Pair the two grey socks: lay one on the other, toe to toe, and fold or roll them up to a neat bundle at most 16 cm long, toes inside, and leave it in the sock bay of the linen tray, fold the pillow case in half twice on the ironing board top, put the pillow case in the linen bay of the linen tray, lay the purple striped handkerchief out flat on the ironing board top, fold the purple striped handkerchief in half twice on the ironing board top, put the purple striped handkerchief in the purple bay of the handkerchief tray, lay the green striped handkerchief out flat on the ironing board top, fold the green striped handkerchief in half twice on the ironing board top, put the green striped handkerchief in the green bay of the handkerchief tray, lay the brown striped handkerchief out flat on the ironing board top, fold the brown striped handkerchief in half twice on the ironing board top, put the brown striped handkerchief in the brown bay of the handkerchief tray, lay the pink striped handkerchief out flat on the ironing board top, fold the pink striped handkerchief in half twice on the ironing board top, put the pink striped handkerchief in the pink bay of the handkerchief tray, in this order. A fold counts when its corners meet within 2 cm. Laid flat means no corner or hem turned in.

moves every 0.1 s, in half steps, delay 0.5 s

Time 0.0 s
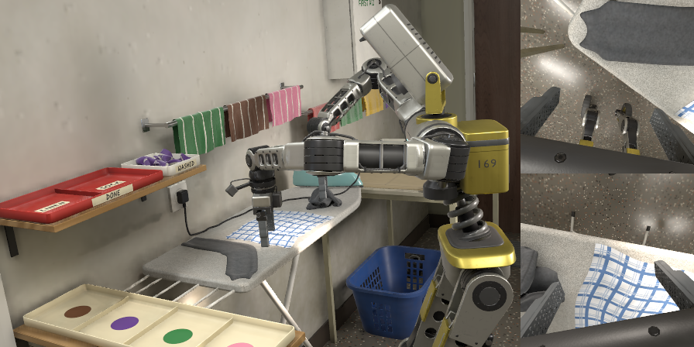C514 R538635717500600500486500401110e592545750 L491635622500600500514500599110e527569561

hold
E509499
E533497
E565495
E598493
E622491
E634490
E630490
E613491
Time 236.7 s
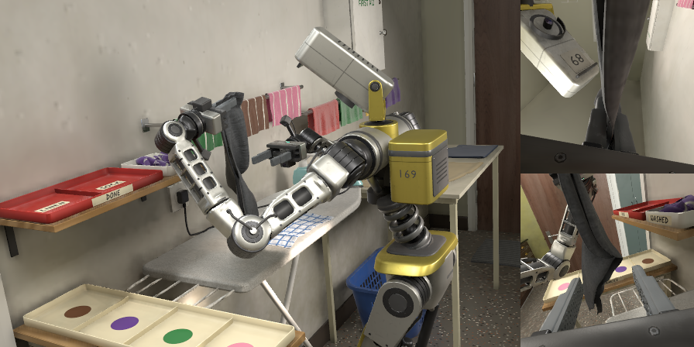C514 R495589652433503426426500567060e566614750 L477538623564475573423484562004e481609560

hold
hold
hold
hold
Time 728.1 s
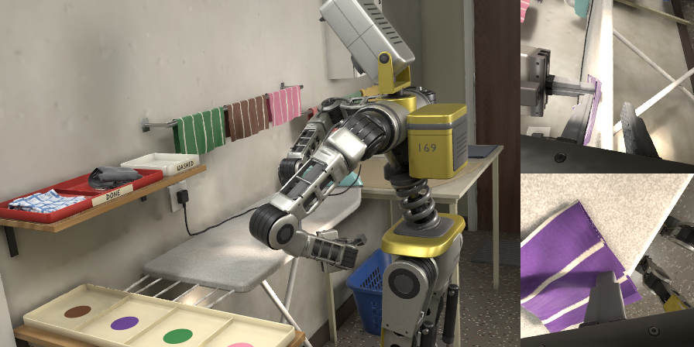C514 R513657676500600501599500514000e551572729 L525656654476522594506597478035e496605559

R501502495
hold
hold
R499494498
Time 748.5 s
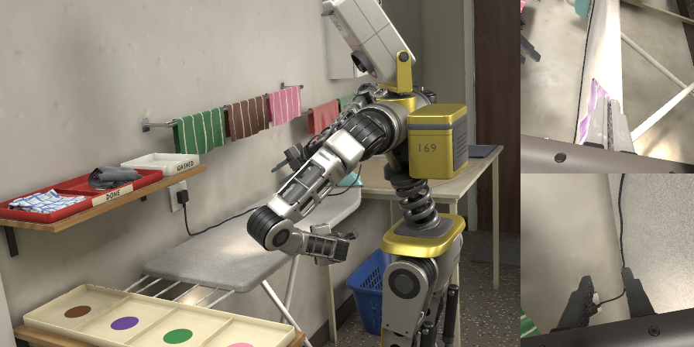C514 R501620725423550540545587477035e586565755 L521656668476522594505597478002e493609568

L460446516492498497500
L458446518490498497500
L456446519490498497500
L454450519490498497500e477442508
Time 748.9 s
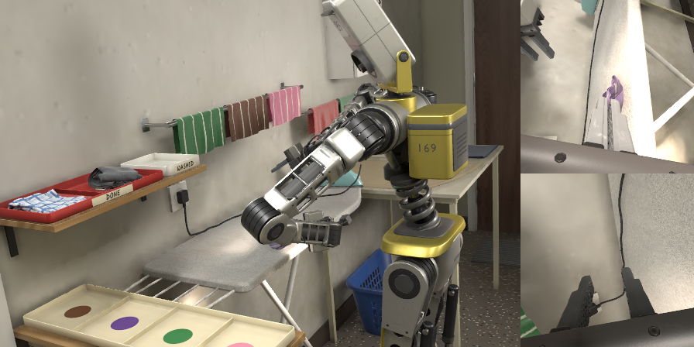C514 R501619725423550540545587477035e586565755 L516644670475524594506597476002e490601566

L452454517492498497500
L454454513492496497500
L453450509492494499500
L451448507494494499500
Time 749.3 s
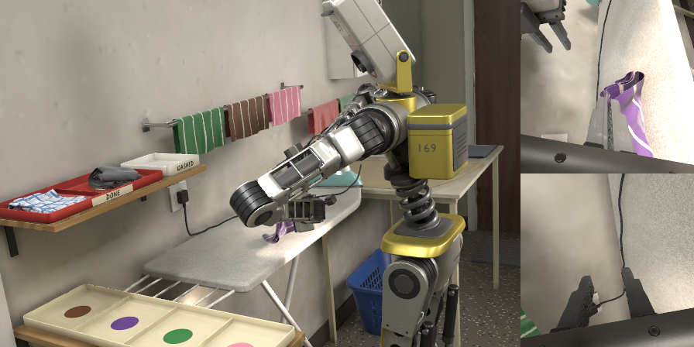C514 R501619725423550540545587477035e586565755 L506632674475531592509595470002e485591566

L450452501494494497500
L451458491494492497500
L450462477494490497500
L452468463496488500500
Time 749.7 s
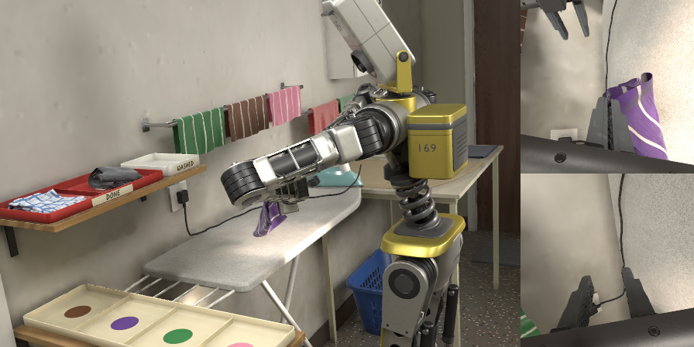C514 R501620725423550540545587477035e586565755 L496621677473537589511593464002e482578566

L453476451500488500500e526476446
L456484445500490500500
L460488445500492500500
L462490446500490500500
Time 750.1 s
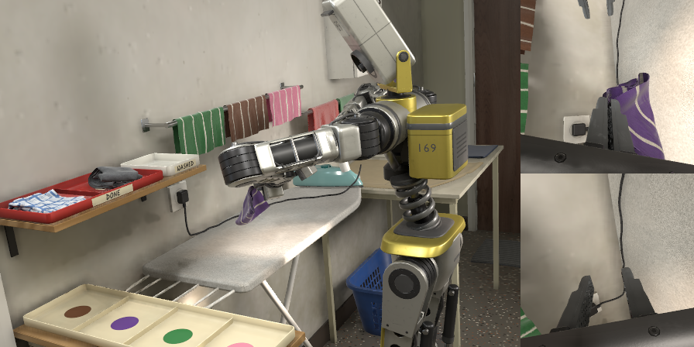C514 R501620725423550540545586477035e586565755 L485611675468541585515591461002e482568562

L460492443500490500500
L460494443500490500500
L458498441500490500500
L458500441500490500500
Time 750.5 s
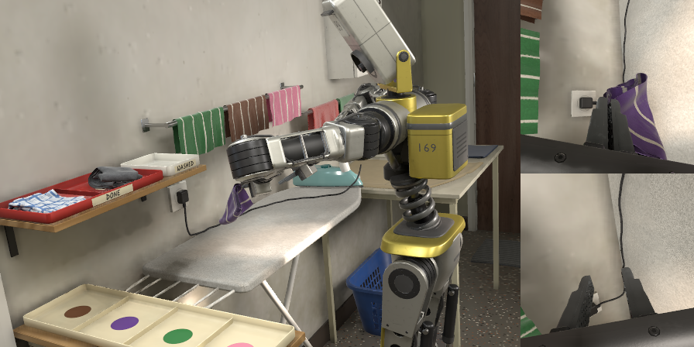C514 R501620725423550540545587477035e586565755 L475607663462542582518591463002e489565549

L458500441498490500500
L456498441498490500500
L458498441500490500500
L460500443500490500500
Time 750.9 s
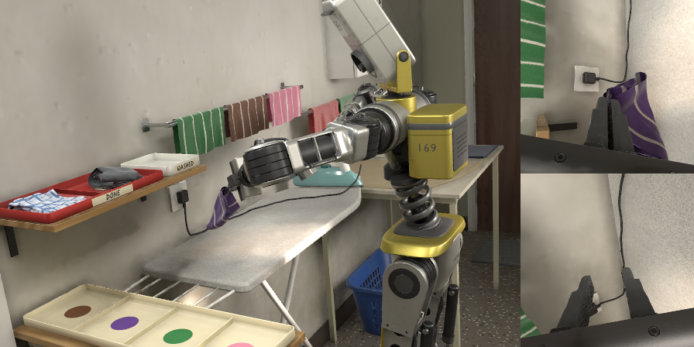C514 R501620725423550540545586477035e586565755 L466606651455541579521591464002e499566537

L460500443500490500500
L460500441500490500500
L460498441500492500500
L458500441500492500500e528506487
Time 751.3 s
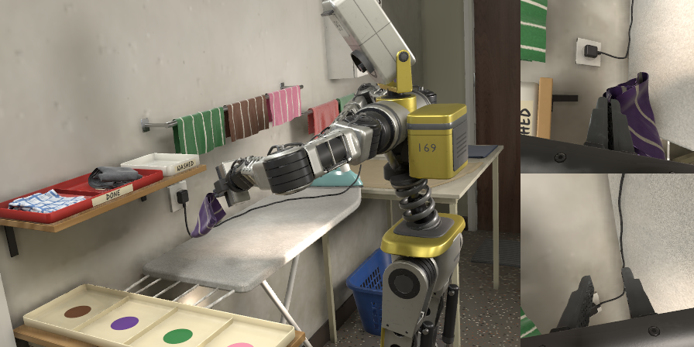C514 R501620725423550540545586477035e586565755 L457605638450542576523591465002e509569530

L458498441500490500500
L458496439500490502500
L458500439498490500500
L458502441498490500500
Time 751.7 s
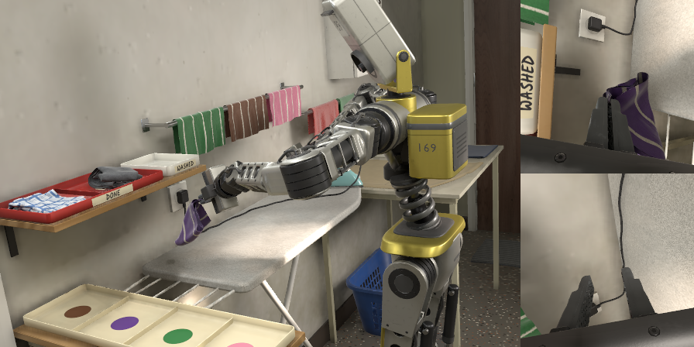C514 R501620725423550540545587477035e586565755 L448605625444542572526591467002e516570525

L458504441500490500500
L456504441502490502500
L456500441500492502500e506510499
L456498441500492500500
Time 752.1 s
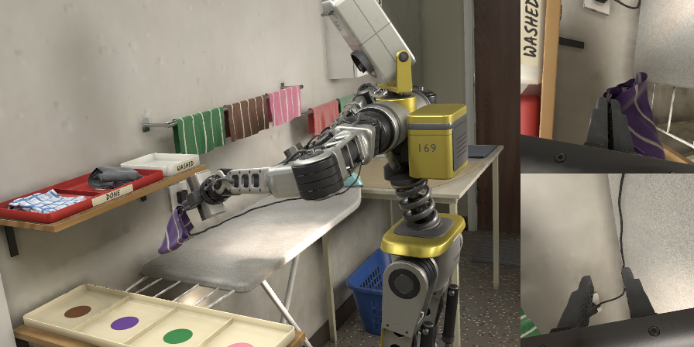C514 R501619725423550540545587477035e586565755 L438605611439542568528591469002e521569523

L456498441500492500500
L458500443500490502500
L458500445502490502500
L456502445500490500500
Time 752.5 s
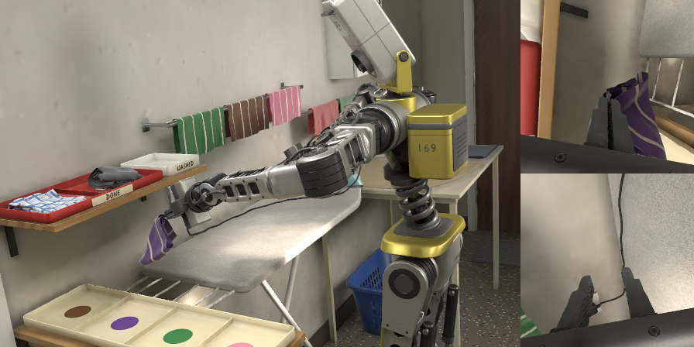C514 R501620725423550540545586477035e586565755 L429606598434541563529591471002e522570522

L456504443500492500500
L456504443500492502500
L456502445500490502500
L455502447500490500500
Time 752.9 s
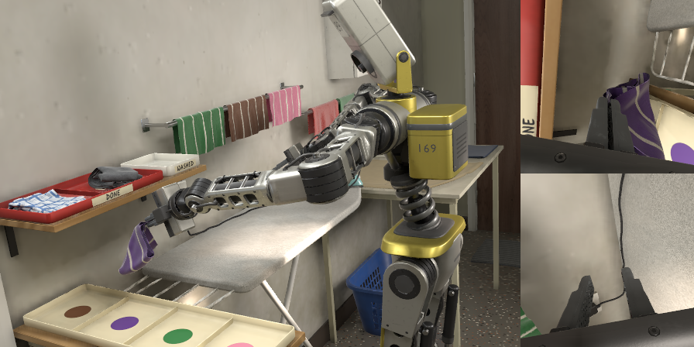C514 R501619725423550540545587477035e586565755 L419605586430540559530592474002e522572522

L451502447502490500500
L451500449502490500500
L462500458
L477500469500496502500
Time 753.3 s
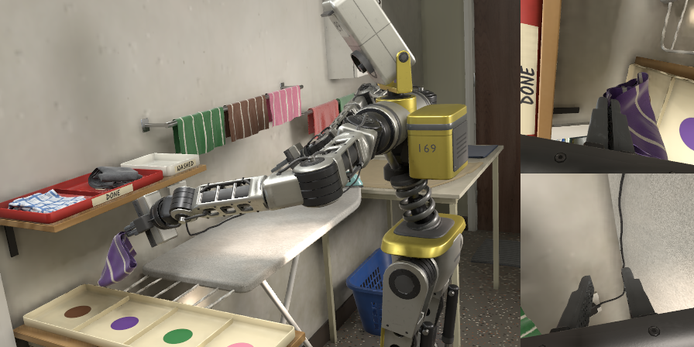C514 R501619725423550540545587477035e586565755 L409606573426539554531592476002e519573524

L490500483500496502500
hold
hold
hold
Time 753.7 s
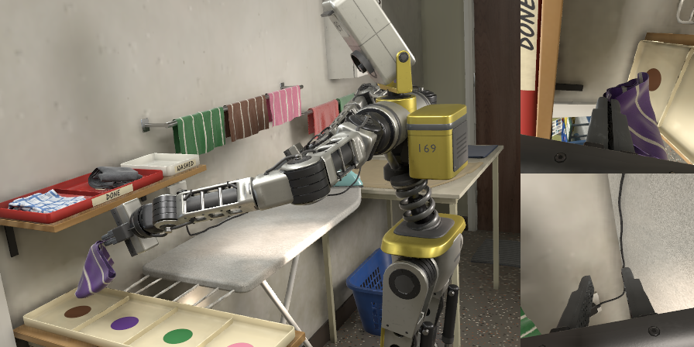C514 R500620725423550540545586477035e586565755 L399606563423539550532592479002e513572527

hold
hold
hold
hold
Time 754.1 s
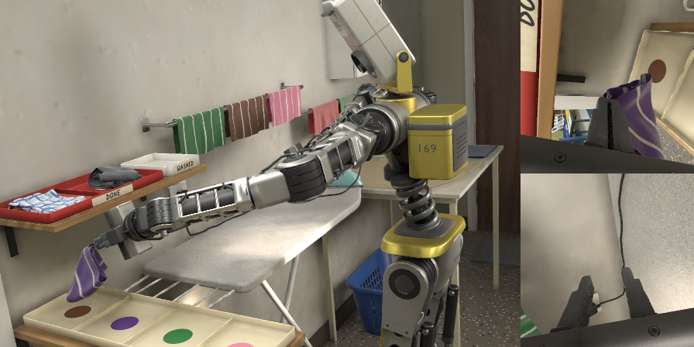C514 R501620725423550540545586477035e586565755 L398606560421538549532592479002e512572528

hold
hold
hold
hold
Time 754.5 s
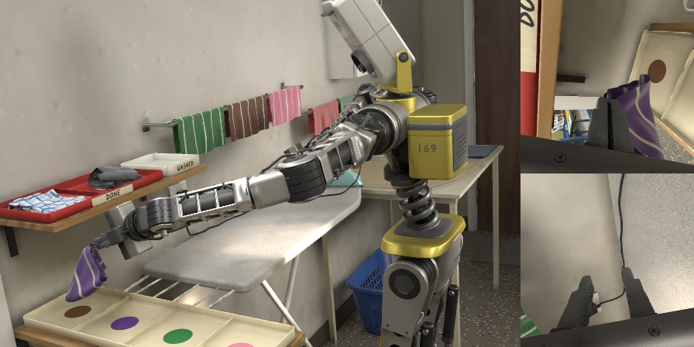C514 R501620725423550540545586477035e586565755 L398606560421538549532592479002e512572528

hold
hold
hold
hold
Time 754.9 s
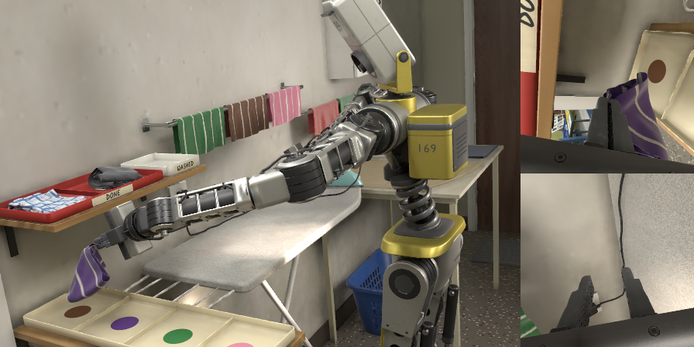C514 R501620725423550540545586477035e586565755 L398606560421538549532592479002e512572528

hold
hold
L500504500500502496500
L500508498499502490500
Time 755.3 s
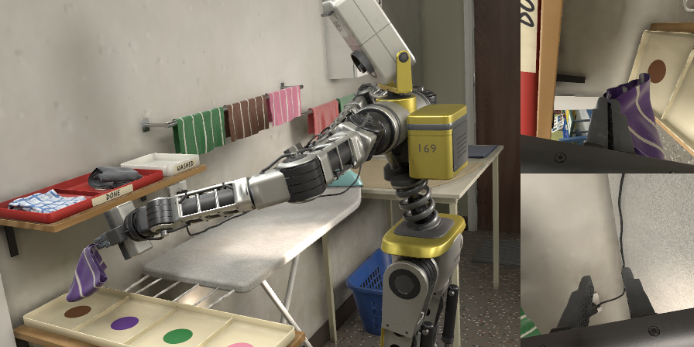C514 R501620725423550540545586477035e586565755 L398606560421538549532592479002e512572528

L498510498499500486500
L498512496500500484500
L498516498498502482500
L496514500500502482500
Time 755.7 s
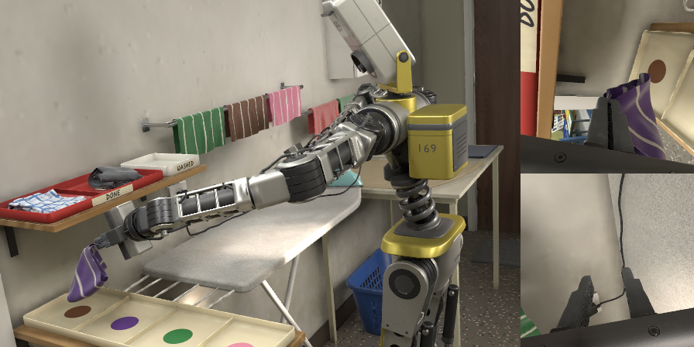C514 R501620725423550540545587477035e586565755 L398606560422539549533592479002e512571528

L496512500500502484500
L498514498498502484500
L498514498500502482500
L498512498500502484500
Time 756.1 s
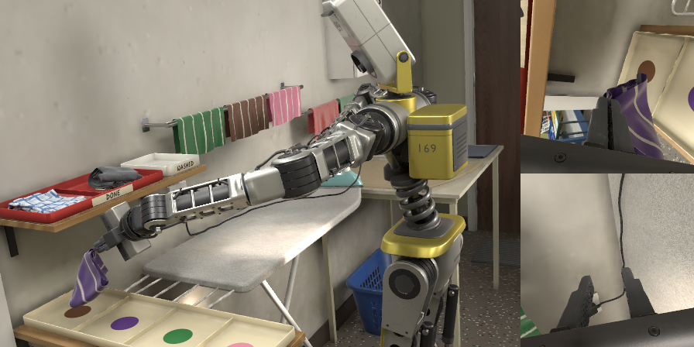C514 R501620725423550540545587477035e586565755 L398609560428548550543587478002e508569530

L500508498499502488500
L500504498499502490500
hold
hold
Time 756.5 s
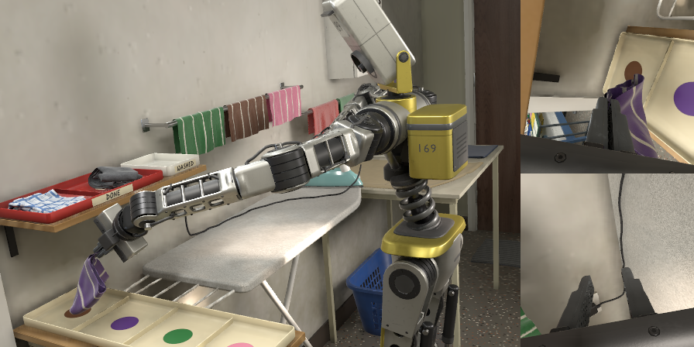C514 R501620725423550540545587477035e586565755 L397612560436557551554581477002e504567533

hold
hold
hold
hold
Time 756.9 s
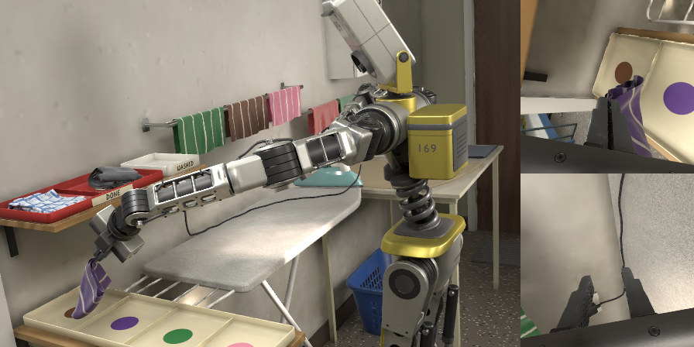C514 R501620725423550540545586477035e586565755 L397613559441562551560577476002e501565536

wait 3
L498508500500500498500
L496516502
L496524504498500496500e489508511
L498528502497500492500
L498532502497500492500
L500534504497500492500e487512513
Re496496500 L506534505497500492500
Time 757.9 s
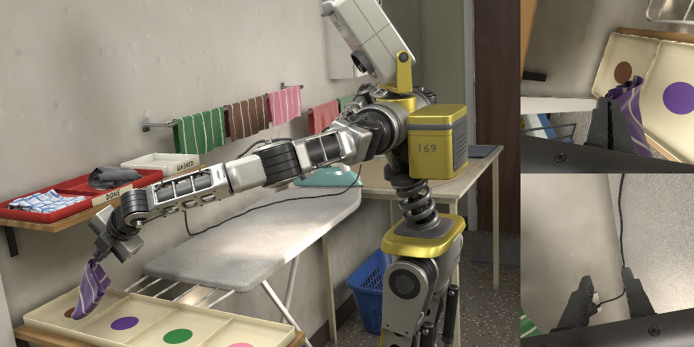C514 R501619725423550540545587477035e586565755 L397614559441562551560576476002e500565537

L512532505497500492500e498512502
Re496496500 L515530506497500492500
L518530504497498490500e507512495
L519526506499500492500
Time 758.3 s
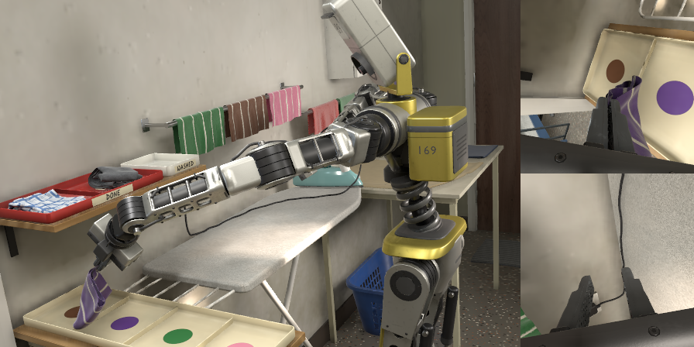C514 R501619725423550540545586477035e587566755 L396621560444566550564573475002e496568540

L520530502497500494500
L522524504496502496500
L524524503496502496500
L520518502498500496500
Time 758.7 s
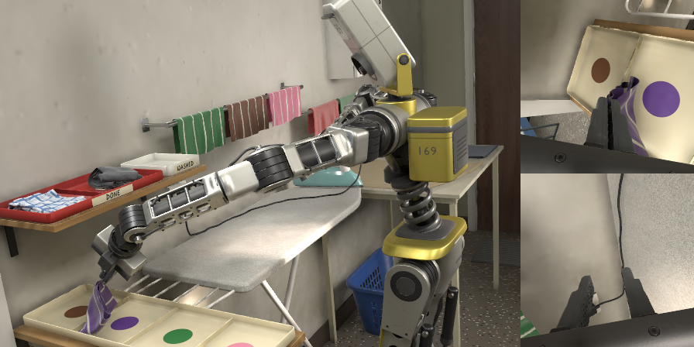C514 R500619725423550540545587477035e586566755 L399627561449571549568568473002e496568540

L514512503
L508506503
hold
hold
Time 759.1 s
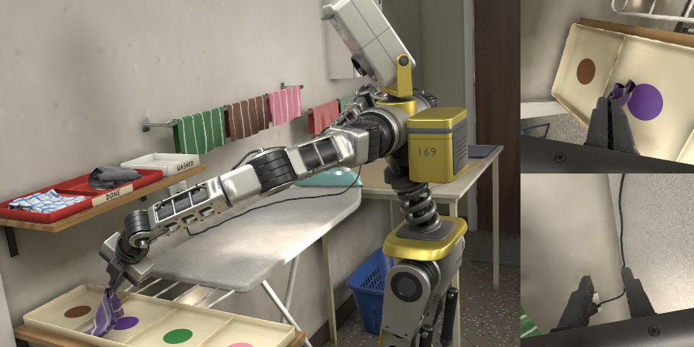C514 R501619725423550540545587477035e587566755 L404634562452574547571564471002e499570538

hold
R500506500 L502510500
L508516501498502498500
L514518501
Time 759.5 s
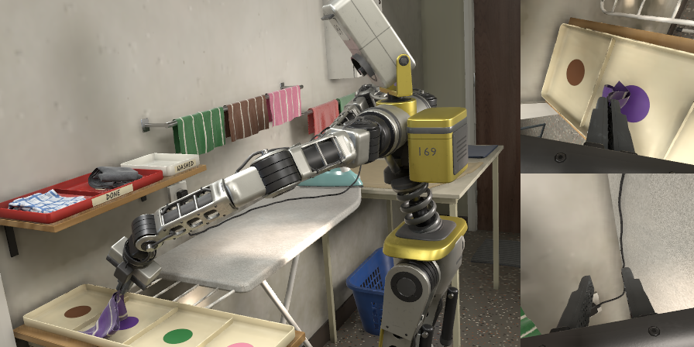C514 R501620725423550540545586477035e587566755 L406636563453575547572563471002e500570537

L518520502
L520520502500502500500
L520516504498504498500
L522516504
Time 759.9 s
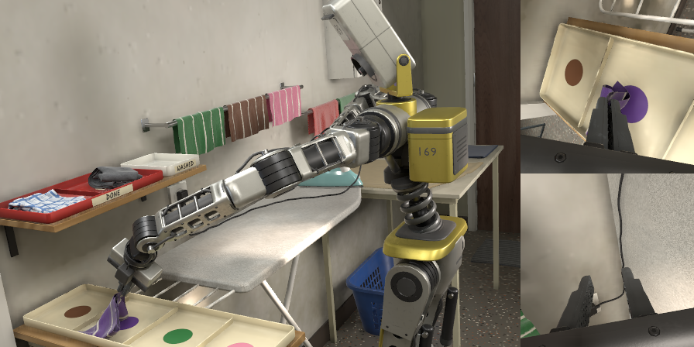C514 R501620725423550540545586477035e587567755 L407638563454575547572562470002e500571537

L522518504
L520518502500502500500
L518516502500504500500
L518516504500504502500
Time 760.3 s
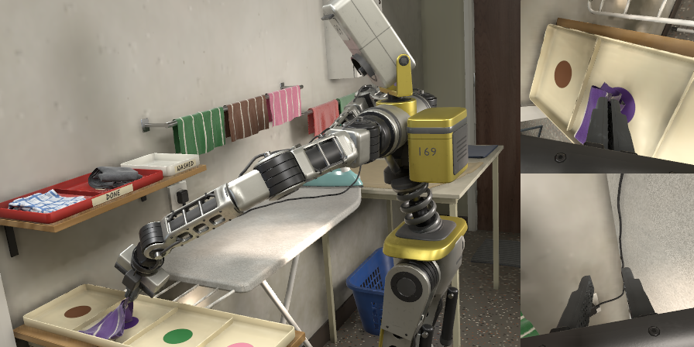C514 R501620725423550540545586477035e587567755 L411642563455576547572562469002e502571535

L520516504500504504500
L522516504500504504500
L520516504500504502500
L517516506500504502500
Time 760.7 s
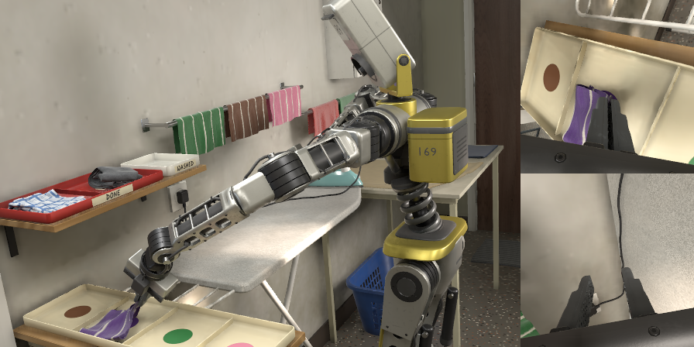C514 R501620725423550540545586477035e587567755 L416646564456576548572561467002e504572533

L519516506500504504500
L516514504
L512510503500502502500
hold
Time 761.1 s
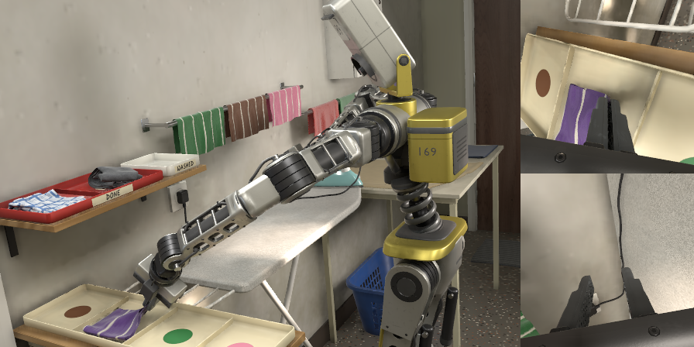C514 R501620725423550540545587477035e587567755 L420649565456575549569563465002e507572531

hold
hold
hold
L502502500498500498515
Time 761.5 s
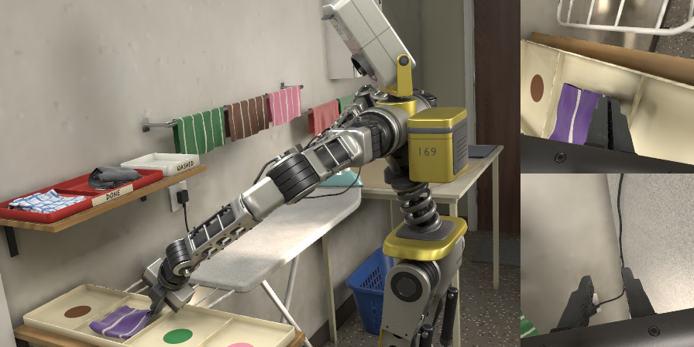C514 R501620725423550540545587477035e587567755 L423652566454574549567565464002e508572530

L502504502498500498511
L498502504500500500500
hold
hold
L500498502
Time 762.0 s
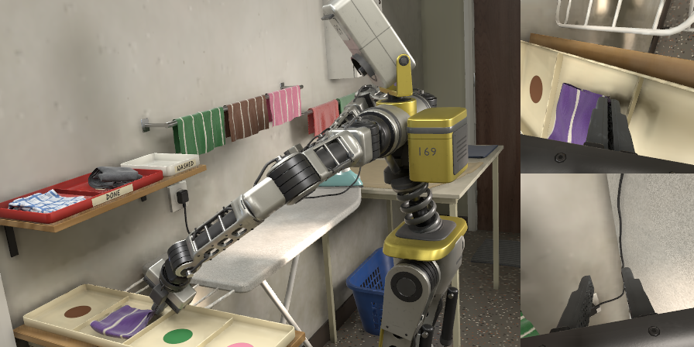C514 R501620725423550540545586477035e587567755 L424652566455575549567565463017e508572530

L505498507
L511498513
L515496514
L519494512
